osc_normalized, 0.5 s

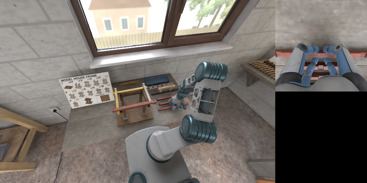R 357 -312 21, 0 0 -100, 72 70 0, 26, tips 0 -22 157, 22 0 158, 0 23 157, -22 0 158. Base. Head -14 52. Camera 13 144 822, 60 -15 -78, -25 -97 0

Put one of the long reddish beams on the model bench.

[0.000, -0.001, -0.002, 0.000, 0.000, 0.000, 0.23, 0.000, -0.179, 0.023, 0.214, 0.000, 0.030, 0.013, 0.210, 0.038, -0.220, 0.000, 0.033, 0.000, 0.000, 0.000, 0.000, 0.000]
